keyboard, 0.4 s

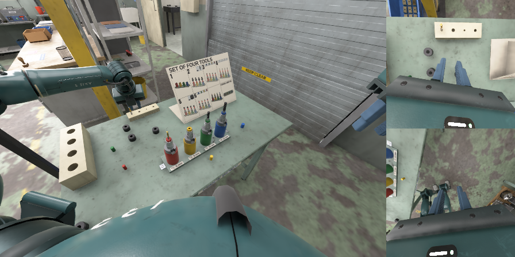R 391 210 209, 0 100 0, 95 -1 -32, 31. L -272 387 520, -14 92 37, 94 0 35, 24. Base. Head 12 46. Camera 1314, 0 72 70, 100 0 0

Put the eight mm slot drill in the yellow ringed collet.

L> a53 f29 w60 i2 e4
